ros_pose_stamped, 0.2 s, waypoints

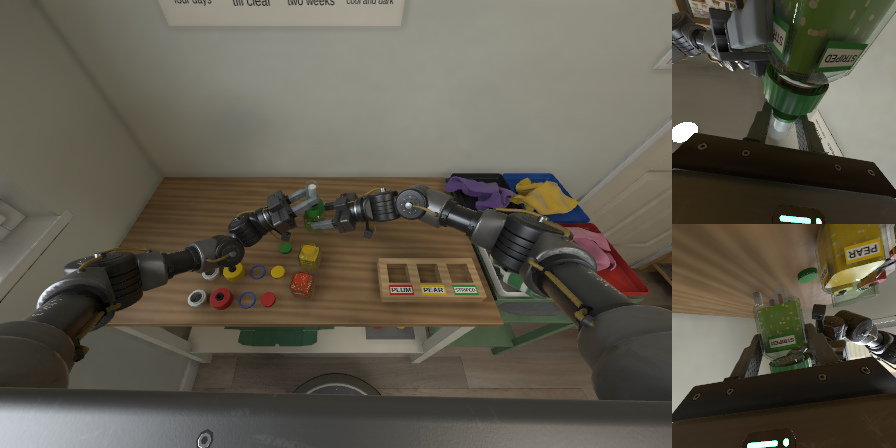R 597 62 117, 17 88 -44, -98 19 0, 58. L 599 75 206, 33 -88 34, 94 35 -1, 33. Base. Camera 126 2 680, 62 1 -79, 2 -100 0
right_pose: {position: {x: 0.5966, y: 0.0622, z: 0.1169}, orientation: {x: -0.539, y: 0.655, z: 0.336, w: 0.409}}
right_gripper: {position: 0.0577}
left_pose: {position: {x: 0.5986, y: 0.0749, z: 0.2058}, orientation: {x: 0.325, y: 0.472, z: -0.468, w: 0.672}}
left_gripper: {position: 0.0331}
base: {forward: 0.0000, left: 0.0000, turn_left: 0.000}

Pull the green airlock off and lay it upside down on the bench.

right_pose: {position: {x: 0.5960, y: 0.0624, z: 0.1177}, orientation: {x: -0.539, y: 0.654, z: 0.336, w: 0.410}}
right_gripper: {position: 0.0446}
left_pose: {position: {x: 0.5976, y: 0.0749, z: 0.2193}, orientation: {x: 0.325, y: 0.472, z: -0.468, w: 0.672}}
left_gripper: {position: 0.0234}
base: {forward: 0.0001, left: 0.0000, turn_left: 0.000}
